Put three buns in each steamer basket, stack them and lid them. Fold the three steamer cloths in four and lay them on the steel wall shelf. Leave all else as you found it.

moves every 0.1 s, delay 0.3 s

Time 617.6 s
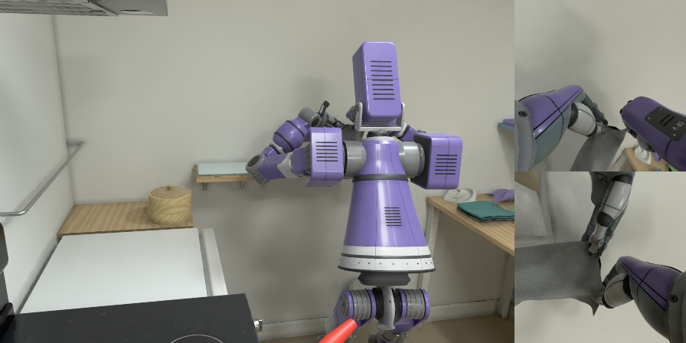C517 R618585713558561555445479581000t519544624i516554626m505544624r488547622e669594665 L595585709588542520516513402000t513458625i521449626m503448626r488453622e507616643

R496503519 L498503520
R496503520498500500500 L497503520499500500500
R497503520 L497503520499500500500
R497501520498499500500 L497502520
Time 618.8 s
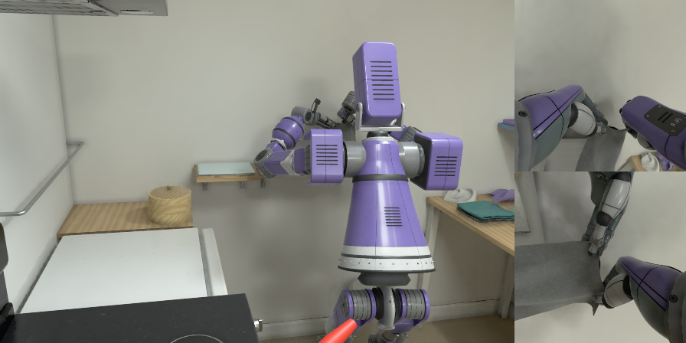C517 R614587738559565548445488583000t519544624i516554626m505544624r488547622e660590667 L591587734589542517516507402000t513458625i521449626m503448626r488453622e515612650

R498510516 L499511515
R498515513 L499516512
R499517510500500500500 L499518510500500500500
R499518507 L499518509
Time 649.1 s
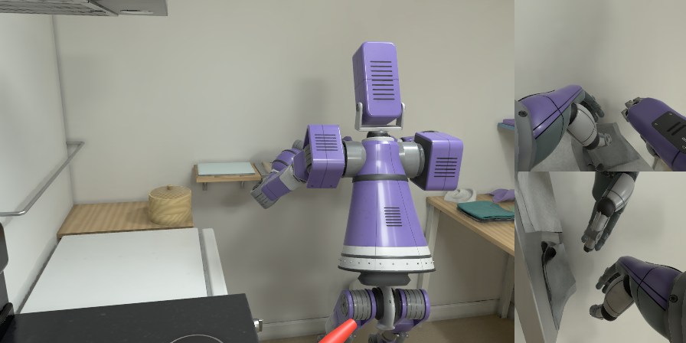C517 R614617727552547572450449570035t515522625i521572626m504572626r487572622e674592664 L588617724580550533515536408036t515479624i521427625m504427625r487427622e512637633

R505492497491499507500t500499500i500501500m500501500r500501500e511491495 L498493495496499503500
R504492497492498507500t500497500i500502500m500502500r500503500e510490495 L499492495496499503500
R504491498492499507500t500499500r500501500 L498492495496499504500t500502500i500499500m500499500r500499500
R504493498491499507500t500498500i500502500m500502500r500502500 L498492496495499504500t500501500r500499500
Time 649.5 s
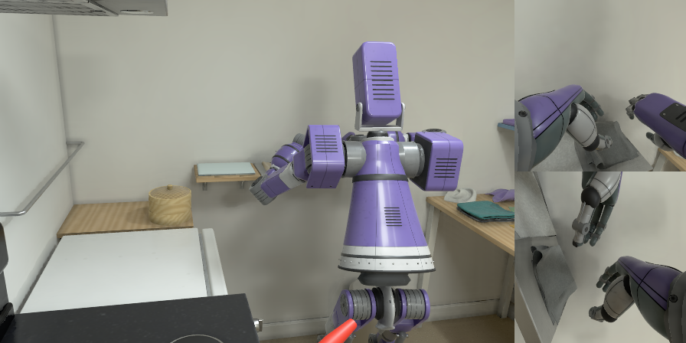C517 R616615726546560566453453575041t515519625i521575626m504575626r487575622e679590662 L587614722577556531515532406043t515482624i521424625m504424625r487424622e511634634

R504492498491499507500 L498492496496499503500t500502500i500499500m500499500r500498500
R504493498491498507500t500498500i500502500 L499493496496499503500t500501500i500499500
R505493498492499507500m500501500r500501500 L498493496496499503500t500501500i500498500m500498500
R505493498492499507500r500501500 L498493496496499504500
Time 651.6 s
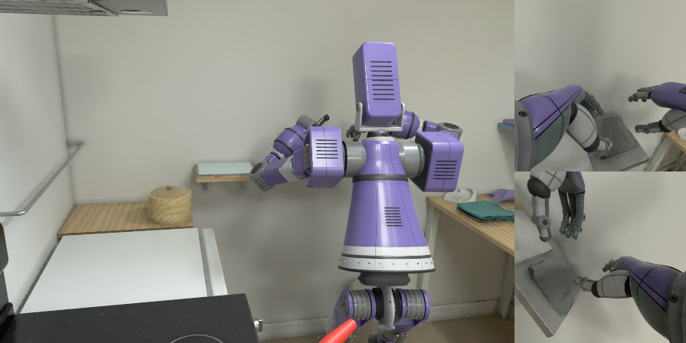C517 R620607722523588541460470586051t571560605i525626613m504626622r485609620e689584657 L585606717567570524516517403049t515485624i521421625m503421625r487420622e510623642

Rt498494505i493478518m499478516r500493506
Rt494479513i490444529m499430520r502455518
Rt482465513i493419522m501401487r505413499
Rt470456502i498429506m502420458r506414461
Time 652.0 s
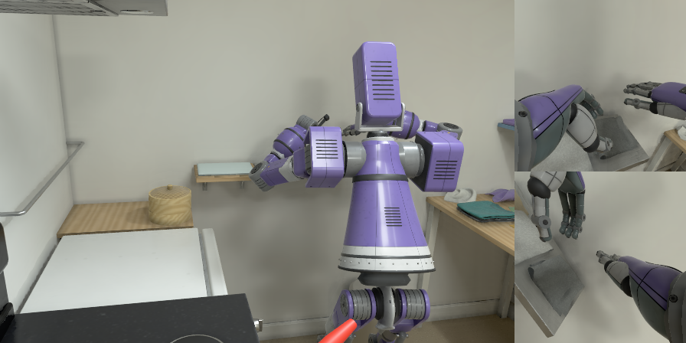C517 R620607722523588542460470586029t560601575i526640601m505651605r483640602e689584657 L585606717567570524516517403049t515485624i521421625m503421625r487420622e510623642

Rt471463493i500459497m503463456r505449451
Rt481477493i500486497
Rt490489498i500497499m500498493
Rt496498498i500498499m500500495r500500494
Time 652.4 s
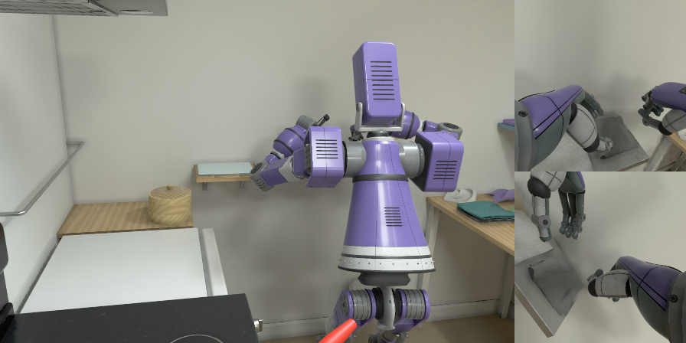C517 R620607722523588541460470586000t537562587i517556627m505547590r489544589e689584657 L585606717567570524516517403049t515485624i521421625m503421625r487420622e510623642

R501502501t497498499i500498500m500500496r500500495
R502505502499500501500t498499498i500499500
R502509503497501503500
R502512505496501504500
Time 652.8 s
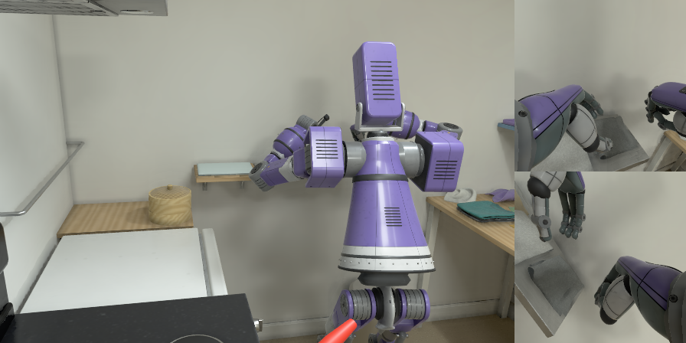C517 R620607722523588542460470586000t522546582i517549625m506544576r490540569e689584657 L585606717567570524516517403049t515485624i521421625m503421625r487420622e510623642

R503516506495502505500
R505520507494503506500e502507499
R505522508493503507500e502507499
R505523508493503507500
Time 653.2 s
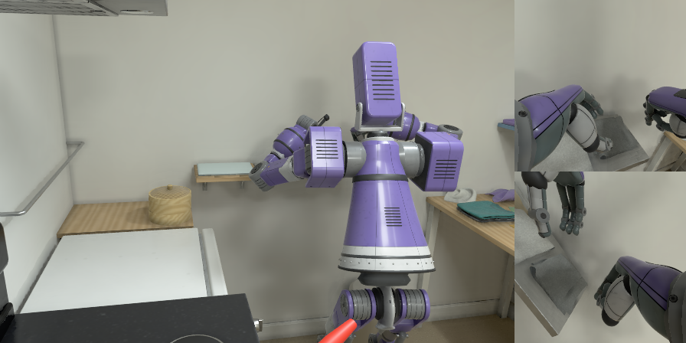C517 R620612724520590537462472588000t521544581i517548625m506544574r490540566e690585657 L585606717567570524516518403049t515485624i521421625m503421625r487420622e510623642

R504523508493503507500
R504522509493502507500 L500500500
R504522508493502507500
R504518507495502506500
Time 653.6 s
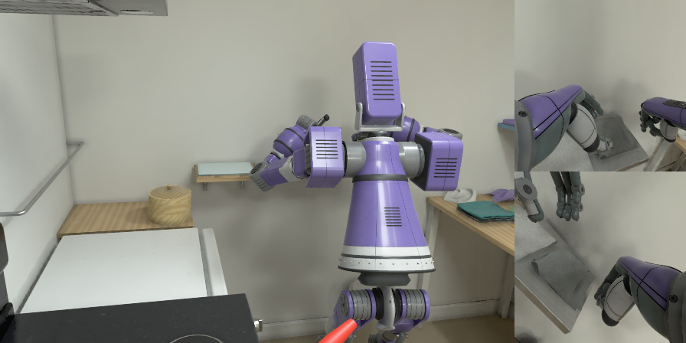C517 R622621727513595527468478592000t521544580i517548625m506544574r490540566e690589656 L585606717567570524516517403049t515485624i521421625m503421625r487420622e510623642

R503514505496502505500
R502511503497502503500
R501506502498501502500
hold
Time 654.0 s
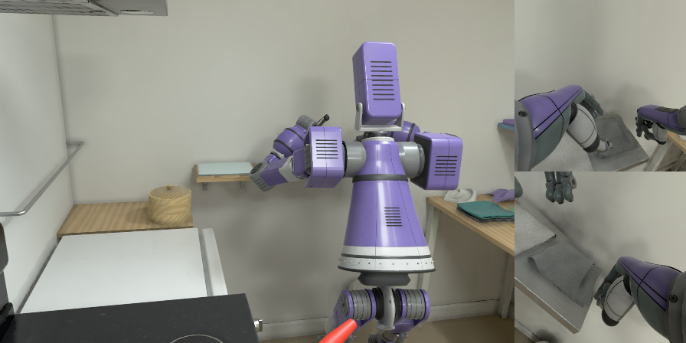C517 R623629730505598518472484595000t521544580i517548625m506544574r490540566e690594656 L585606717567570524516518403049t515485624i521421625m503421625r487420622e510623642

hold
hold
R500501500
R500502500
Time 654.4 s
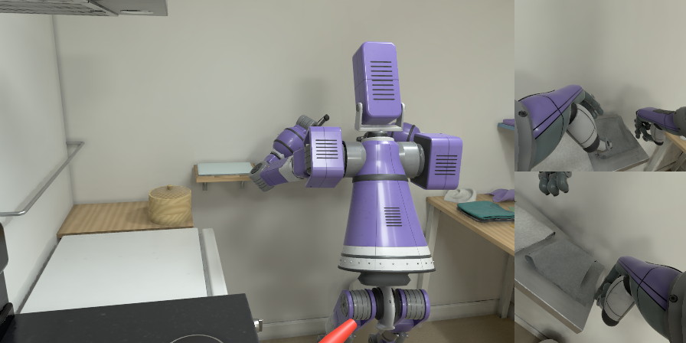C517 R623631730503599515474486596000t521544580i517548625m506544574r490540566e690595656 L585606717567570524516518403049t515485624i521421625m503421625r487420622e510623642

R500503500
R501503500
R501503500
R500504500
R500505500
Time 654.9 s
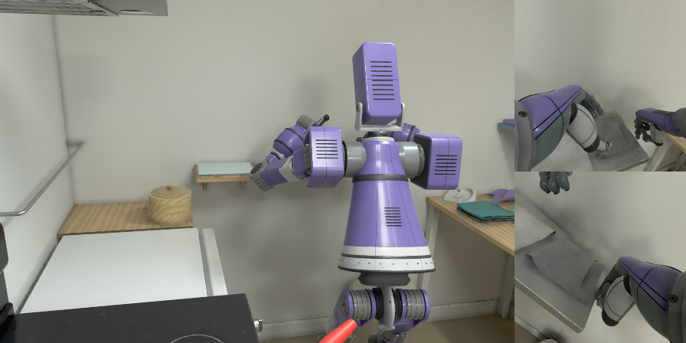C517 R623632730503599515474486596000t521544580i517548625m506544574r490540566e690595656 L585606717567570524516517403049t515485624i521421625m503421625r487420622e510623642

R500505500
R500503501
hold
R499501500
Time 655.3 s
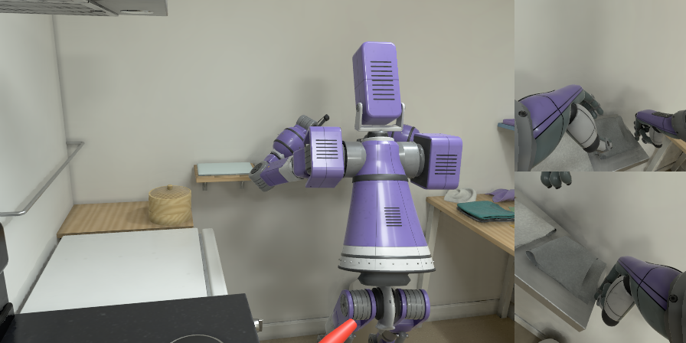C517 R624634730503599515474486596000t521544580i517548625m506544574r490540566e690596656 L585606717567570524516517403049t515485624i521421625m503421625r487420622e510623642

hold
hold
hold
hold
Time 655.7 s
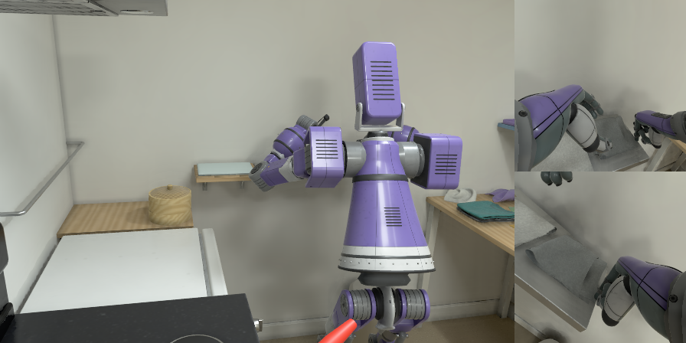C517 R623635730503599515474486596000t521544580i517548625m506544574r490540566e690597656 L585606717567570524516517403049t515485624i521421625m503421625r487420622e510623642

hold
R501501500
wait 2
R500502500
hold
R500501500
hold
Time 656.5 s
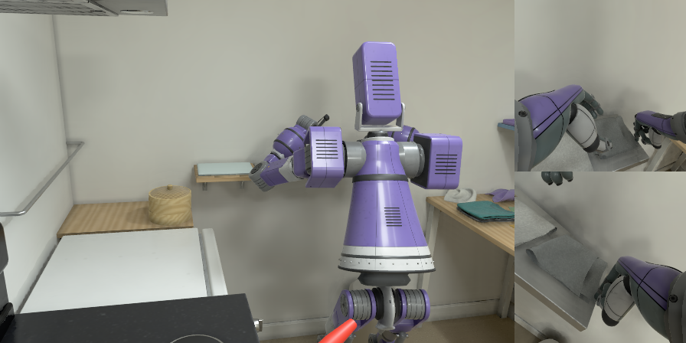C517 R624635730503599515474486596000t521544580i517548625m506544574r490540566e690597656 L585606717567570524516517403049t515485624i521421625m503421625r487420622e510623642

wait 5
R499501499
hold
R498500499
R497500498
R497501498
R498501498
R498500498
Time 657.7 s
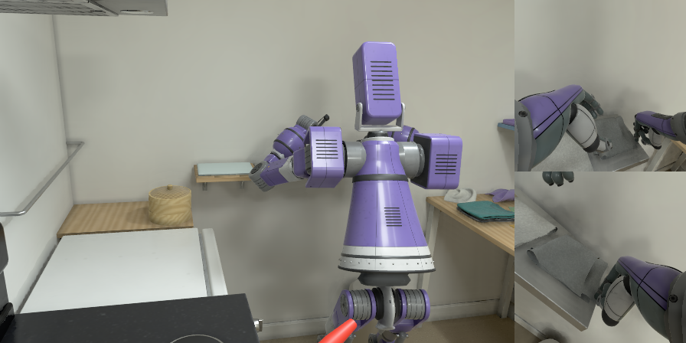C517 R623635730503599515474486596000t521544580i517548625m506544574r490540566e690597656 L585606717567570524516518403049t515485624i521421625m503421625r487420622e510623642

R497501498
R497501498
R497501498
R498501498
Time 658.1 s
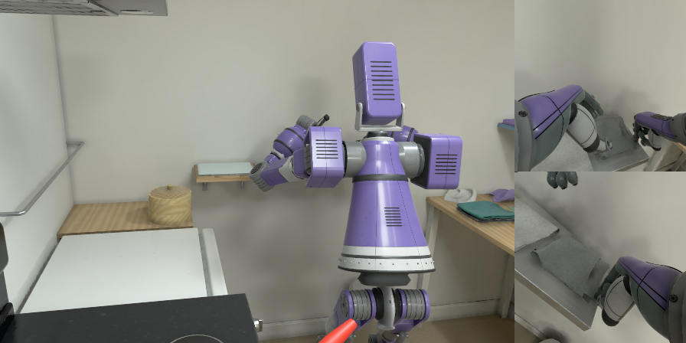C517 R622635729503599515474486596000t521544580i517548625m506544574r490540566e690597656 L585606717567570524516518403049t515485624i521421625m503421625r487420622e510623642

R498500499
R498501499
hold
hold
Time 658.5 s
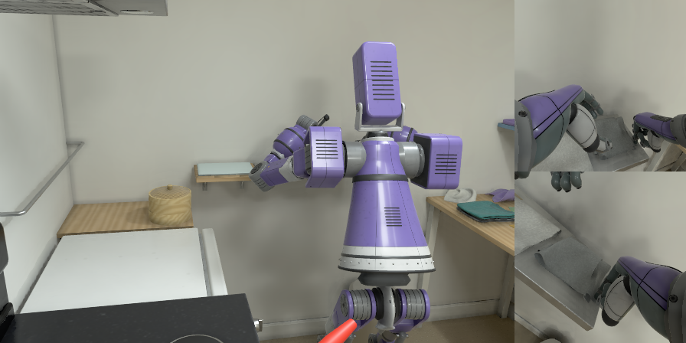C517 R621635728503599515474486596000t521544580i517548625m506544574r490540566e690597656 L585606717567570524516518403049t515485624i521421625m503421625r487420622e510623642

hold
R500499500
R499498500
R499497500
R499495500
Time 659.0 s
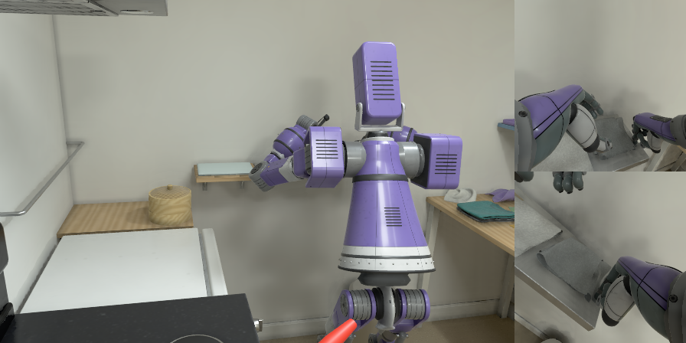C517 R621635728503599515474486596000t521544580i517548625m506544574r490540566e689597656 L585606717567570524516517403049t515485624i521421625m503421625r487420622e510623642

R500493500
R500492500
R501491500
R501491499
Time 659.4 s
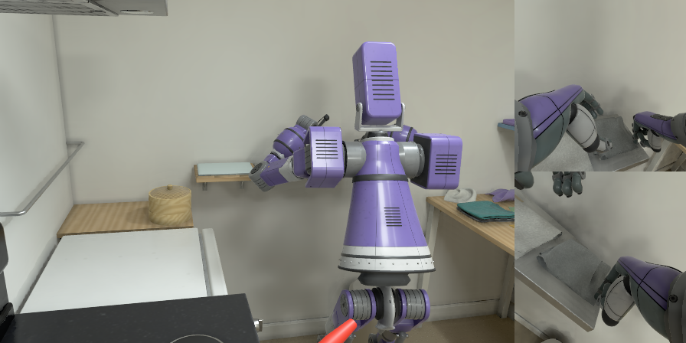C517 R620633728503599515474486596000t521544580i517548625m506544574r490540566e689597657 L585606717567570524516517403049t515485624i521421625m503421625r487420622e510623642

R500491499
R500492499
R500492499
R500492499
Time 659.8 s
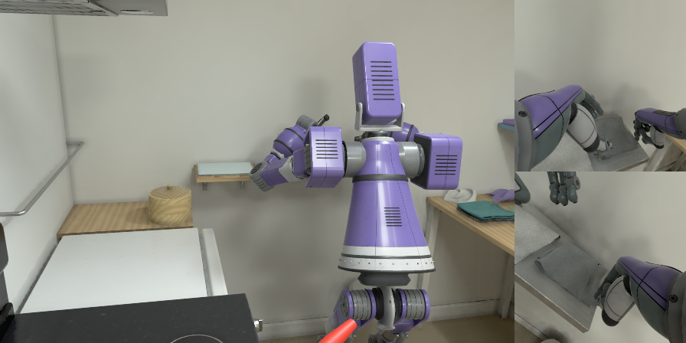C517 R621630727503599515474486596000t521544580i517548625m506544574r490540566e689595657 L585606717567570524516518403049t515485624i521421625m503421625r487420622e510623642

R500493499
R500494499
R500496499
R500497499
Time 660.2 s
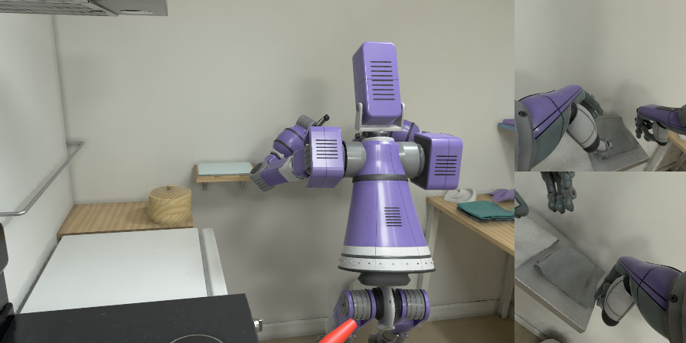C517 R621627727503599515474486596000t521544580i517548625m506544574r490540566e689594657 L585606717567570524516517403049t515485624i521421625m503421625r487420622e510623642

R500498500
hold
hold
hold
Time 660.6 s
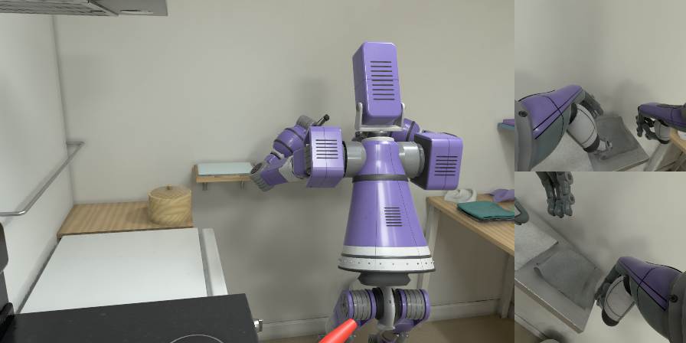C517 R621625727503599515474486596000t521544580i517548625m506544574r490540566e689593657 L585606717567570524516517403049t515485624i521421625m503421625r487420622e510623642

L501501499501499501500
L501503499502497502500
L502505498503496504500
L503507498504495506500
L504508498506494508500
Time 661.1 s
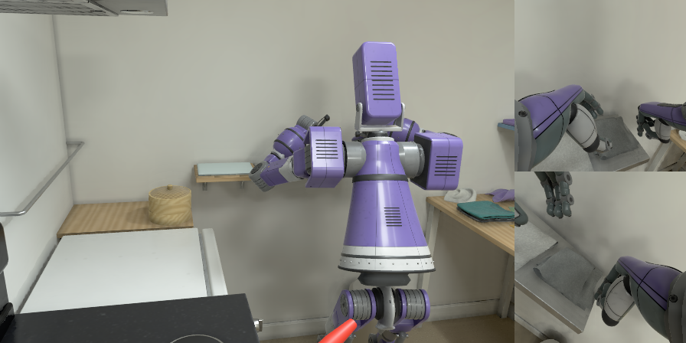C517 R621625727503599515474486596000t521544580i517548625m506544574r490540566e689593657 L585606717567570525517518403049t515485624i521421625m503421625r487420622e510623642

L504510498507492509500
L504510498507492509500
L504511498507492509500
L505511498507491509500
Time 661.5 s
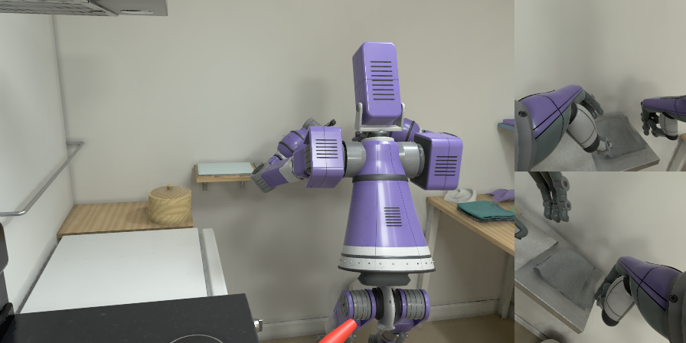C517 R621625727503599515474486596000t521544580i517548625m506544574r490540566e689593657 L586609716557574535522527406049t515485624i521421625m503421625r487420622e512625642

L505511497507491509500
L504510498507492509500
L504510498507492510500
L504510498507492510500
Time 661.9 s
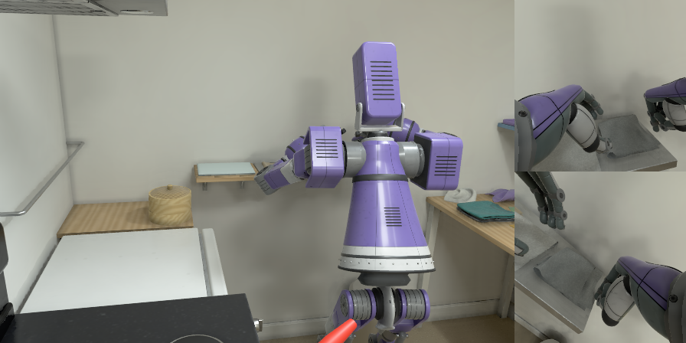C517 R621625727503599515474486596000t521544580i517548625m506544574r490540566e689593657 L587614716542577548529539413049t515485624i521421625m503421625r487420622e515627643

L504511498507492509500
L504514500506493507500
L505516502504495505500e507505500
L504518504502497503500
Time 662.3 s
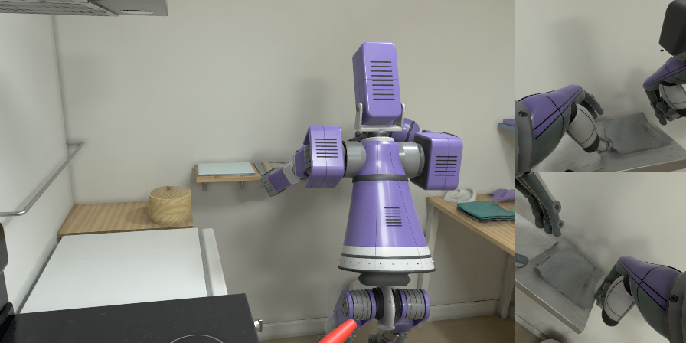C517 R621625727503599515474486596000t521544580i517548625m506544574r490540566e689593657 L588618716525576560533552421049t515485624i521421625m503421625r487420622e520630645

L502516506
L501513505
L501509504
L500505502
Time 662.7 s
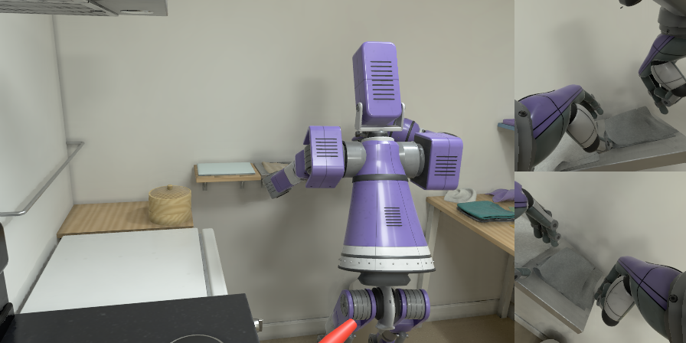C517 R621625727503599515474486596000t521544580i517548625m506544574r490540566e689593657 L590625717516574565534558426049t515485624i521421625m503421625r487420622e524632645

hold
hold
hold
hold
